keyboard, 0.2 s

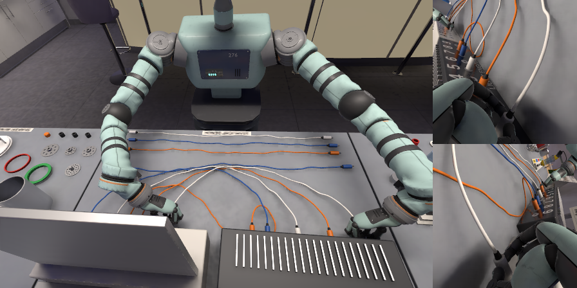R -169 599 225, -2 94 -34, 100 0 -6, 4, tips 16 27 90, 16 48 91, 5 37 53. L 341 597 173, 12 93 -35, 99 -15 -7, 2, tips 14 -29 90, 15 -49 92, 5 -38 53. Base. Camera 634, -4 75 65, 100 6 0

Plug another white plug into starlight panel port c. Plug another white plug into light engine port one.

R> x4 thumb -1 2 0 L> x2
